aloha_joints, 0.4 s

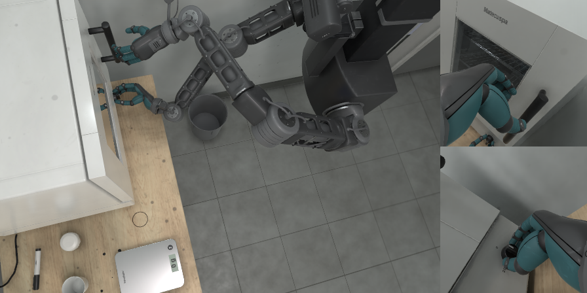R joints 66 -4 -91 40 -20 -78 -160, 787 -60 973, 99 10 0, 10 -99 -3, 26, tips 18 27 124, 20 69 126, 4 68 124, -12 65 122. L joints 119 4 -98 68 58 -73 145, 709 -78 1325, 68 -50 -53, -59 -80 0, 52, tips 15 -13 124, 21 -80 125, 4 -81 125, -12 -81 121. Torso joints 339. Base. Camera 608 504 2235, -14 -25 -96, -98 15 10
[2.078, 0.066, -1.715, 1.179, 1.004, -1.275, 2.524, 0.54, 0.015, -0.013, 0.124, 0.021, -0.080, 0.125, 0.004, -0.081, 0.125, -0.012, -0.081, 0.121, 1.144, -0.068, -1.585, 0.690, -0.342, -1.354, -2.799, 0.27, 0.018, 0.027, 0.124, 0.020, 0.069, 0.126, 0.004, 0.068, 0.124, -0.012, 0.065, 0.122, 0.339, 0.000, 0.000, 0.000]

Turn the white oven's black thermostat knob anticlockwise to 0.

[2.030, -0.009, -1.722, 1.052, 0.984, -1.230, 2.497, 0.54, 0.015, -0.013, 0.125, 0.021, -0.080, 0.125, 0.004, -0.081, 0.125, -0.012, -0.081, 0.121, 1.141, -0.048, -1.586, 0.731, -0.344, -1.376, -2.805, 0.35, 0.018, 0.023, 0.124, 0.020, 0.074, 0.126, 0.003, 0.072, 0.125, -0.012, 0.070, 0.122, 0.339, 0.000, 0.000, 0.000]
